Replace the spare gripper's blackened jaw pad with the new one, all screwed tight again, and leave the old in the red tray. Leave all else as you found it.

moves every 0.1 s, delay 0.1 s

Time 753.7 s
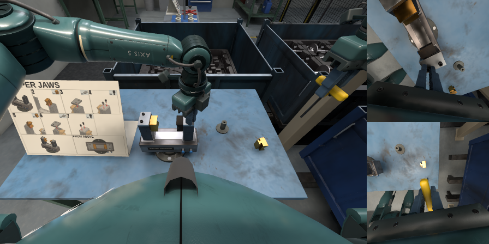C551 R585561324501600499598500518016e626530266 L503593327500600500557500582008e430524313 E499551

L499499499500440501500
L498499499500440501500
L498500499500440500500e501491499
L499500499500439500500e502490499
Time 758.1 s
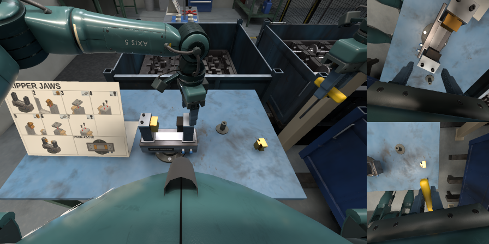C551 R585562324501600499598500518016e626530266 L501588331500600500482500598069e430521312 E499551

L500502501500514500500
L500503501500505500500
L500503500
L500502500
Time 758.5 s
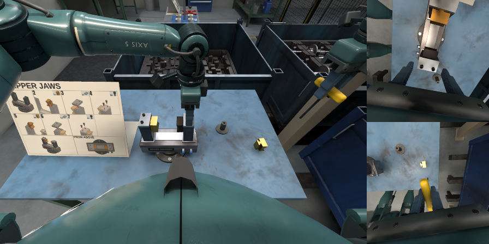C551 R585562324501600499598500518016e626530266 L501589331500600500501500600069e430522313 E499551

hold
hold
hold
L500506500
L501512501
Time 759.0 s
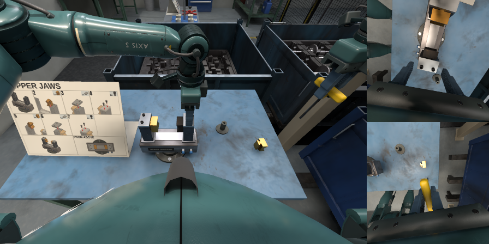C551 R585562324501600499598500518016e626530266 L501589331500600500500500600069e430523313 E499551

L501515501
L500513500500501499500
L500508500
L499503500
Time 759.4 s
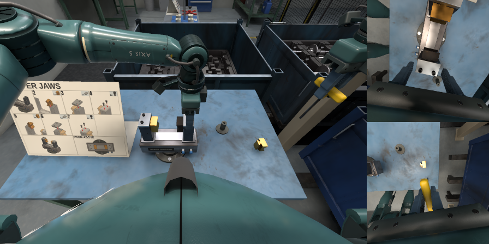C551 R585562324501600499598500518016e626530266 L501595331500600500501500600069e430526313 E499551

hold
L500500500500500500460
L500500500500500500460
L500500500500500500460
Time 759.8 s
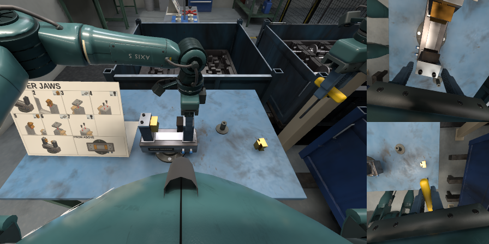C551 R585562324501600499598500518016e626530266 L501595331500600500501500600068e430526313 E499551

L500500500500500500460
L500500500500500500490
L500500500500500500490
L500500500500500500490
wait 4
L500495500
L500490500
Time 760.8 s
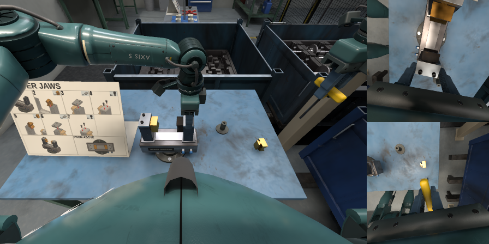C551 R585562324501600499598500518016e626530266 L501595331500600500501500600056e430526313 E499551

L500488500
L500490500
L501494500
L501497500
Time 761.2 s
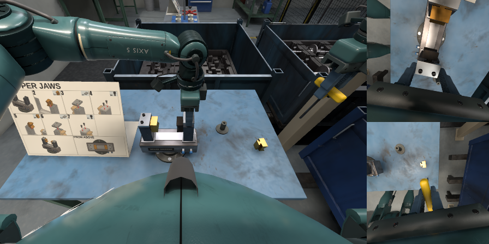C551 R585562324501600499598500518016e626530266 L501591331500600500501500600056e429524313 E499551

hold
L500499500
L500499500
hold
L503499499
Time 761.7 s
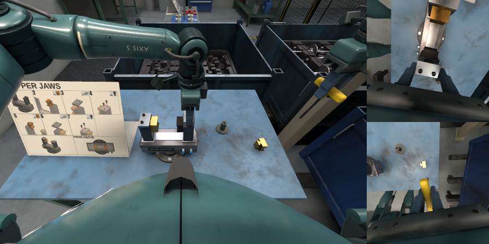C551 R585562324501600499598500518016e626530266 L502591331500600500501500600056e430524313 E499551

L517500493
L533500488
L545501484
L549504483
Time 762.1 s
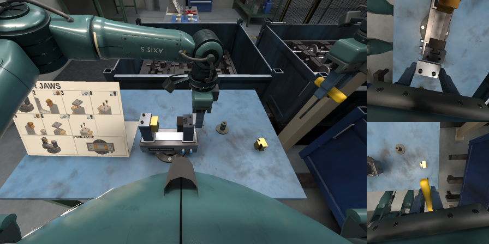C551 R585562324501600499598499518016e626530266 L511591328500600500501500600056e436524313 E499551

L546517483
L538532486
L523545492
L508553498
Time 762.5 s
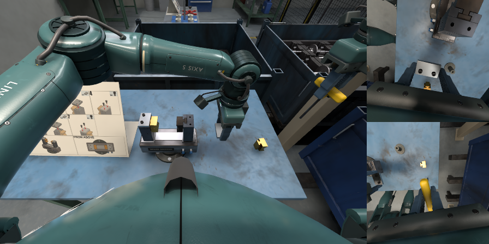C551 R585562324501600499598499518016e626530266 L529600321500600500501500600056e455529313 E499551

L500557501e508528499
Re500501500 L498558500
L497555500
L497550500501500500500
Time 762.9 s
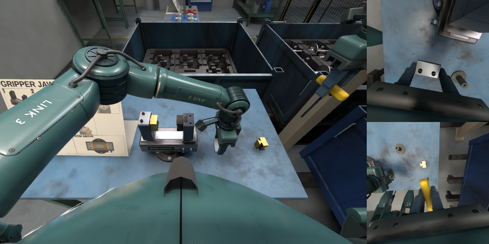C551 R585561324501600499598500518016e626531266 L530624321500600500501500600056e460541312 E499551

L498540499
L500526500
L500516500
L501510500
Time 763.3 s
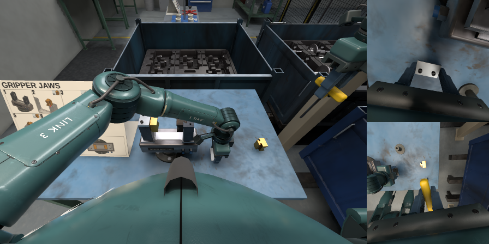C551 R585562324501600499598500518016e626530266 L529640321500600500501500600056e462551310 E499551

L500506500
hold
L499503500
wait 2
L499503500500499500515
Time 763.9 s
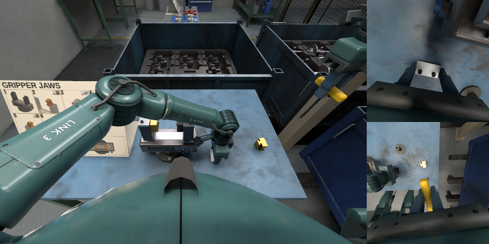C551 R585562324501600500598500518016e626530266 L529641321500600500501500600056e463553309 E499551

L499503500500499500510
hold
hold
L500494502
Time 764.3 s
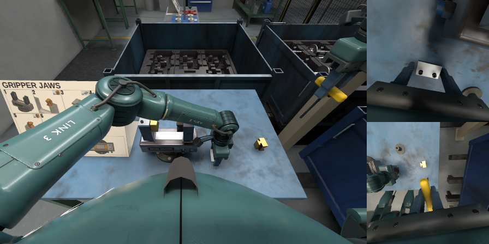C551 R585562324501600500598500518016e626530266 L529642321500600500500500600065e463553309 E499551

L499480501
L499463500
L498451501
L498445502
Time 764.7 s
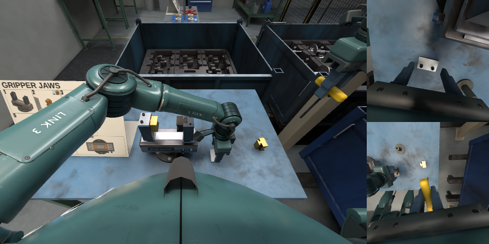C551 R585562324501600499598500518016e626530266 L529631321501600500500500600066e461548311 E499551

L499444501
L499443501
L500443500
L494446501
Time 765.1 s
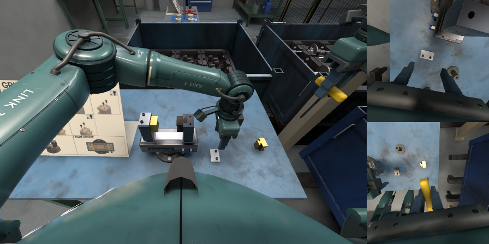C551 R585562324501600499598500518016e626530266 L528606322501600500500500600066e456533313 E499551

L483451502
L468465506500500501490
L455483511
L448494516
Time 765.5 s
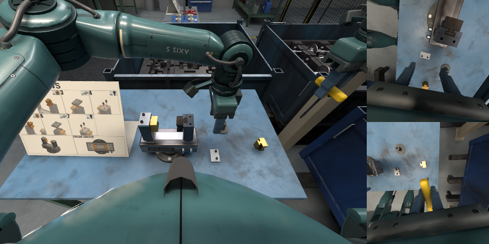C551 R585562324500600499598500518016e626530266 L519588324500600501500499600056e448522313 E499551

L444497518
L450501516
L463507511
L479510506
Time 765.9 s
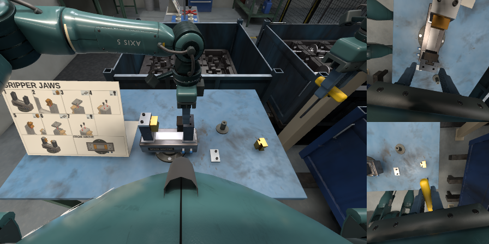C551 R585562324501600499598500518016e627530266 L497588330500600501500499600056e427521312 E499551

L492508503
L499505501
L501503499
L501502499
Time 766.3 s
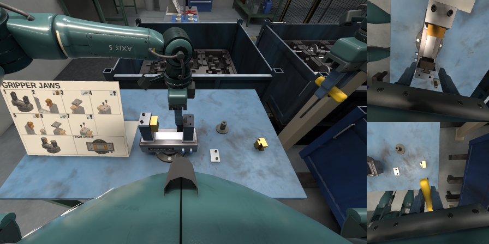C551 R585562324501600499598500518016e626530266 L494591332500600500500500600056e422523311 E499551

hold
hold
hold
L500510500
L500519500
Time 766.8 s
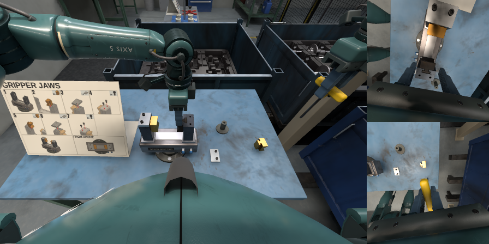C551 R585562324501600499598500518016e626530266 L494591331500600500500500600056e423523312 E499551

L499524500
L500521500
L500513500
hold
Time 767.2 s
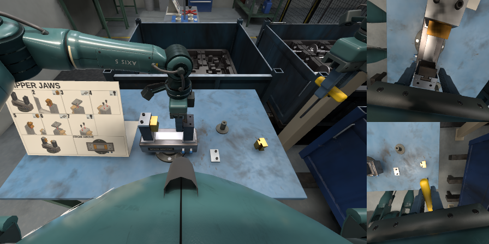C551 R585562324501600499598500518016e626530266 L494600331500600500500500600056e423528312 E499551

hold
L500500500500500499460
L500500500500500499460
L500500499500500500460
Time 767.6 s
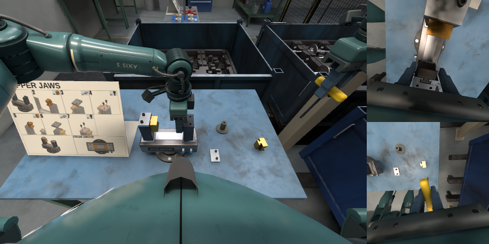C551 R585562324501600499598500518016e626530266 L494601331500600500500500600055e423528312 E499551

L500500500500500500460
L500500500500500500490
L500500500500500500490
L500500500500500500490
